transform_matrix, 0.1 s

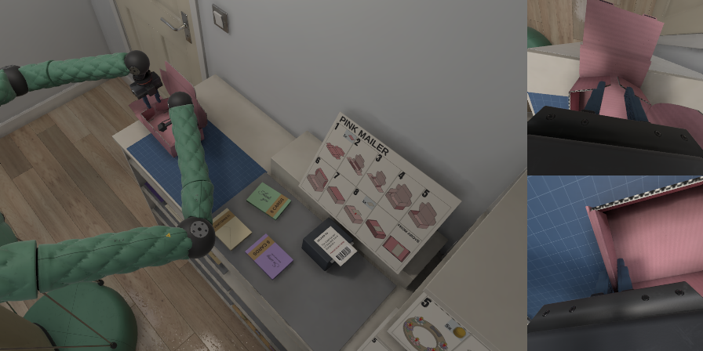R 820 0 28, 0 -1 -100, 4 100 -1, 9. L 821 235 68, 6 -1 -100, 100 -4 6, 35. Base. Camera 365 -914 1253, 38 41 -83, 74 -68 0
right matrix: -0.999 0.043 0.002 0.820 0.042 0.999 -0.006 0.000 -0.002 -0.005 -1.000 0.028; gripper: 0.009
left matrix: 0.040 0.997 0.058 0.821 0.999 -0.040 -0.006 0.235 -0.004 0.059 -0.998 0.068; gripper: 0.035
base: 0.000 0.000 0.000

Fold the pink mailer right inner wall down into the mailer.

right matrix: -0.999 0.041 0.001 0.820 0.041 0.999 0.000 0.003 -0.001 0.000 -1.000 0.028; gripper: 0.000
left matrix: 0.041 0.998 0.056 0.820 0.999 -0.041 -0.005 0.234 -0.003 0.056 -0.998 0.061; gripper: 0.036
